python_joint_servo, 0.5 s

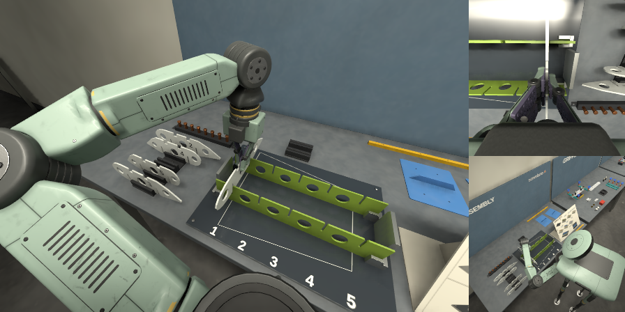R joints -82 112 66 120 59 98 -34, 577 92 110, 0 0 -100, 20 98 0, 4. Torso joints 573. Base. Head 15 43. Camera 236 22 457, 70 19 -69, 26 -97 0
arm.servo_j([-1.424, 1.953, 1.159, 2.090, 1.030, 1.711, -0.587])
arm.gripper.move(0.004)
torso.move(0.573)
base.move(0.000, 0.000, 0.000)
head.move(0.265, 0.756)

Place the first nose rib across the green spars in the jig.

arm.servo_j([-1.427, 1.908, 1.235, 2.154, 1.103, 1.649, -0.606])
arm.gripper.move(0.000)
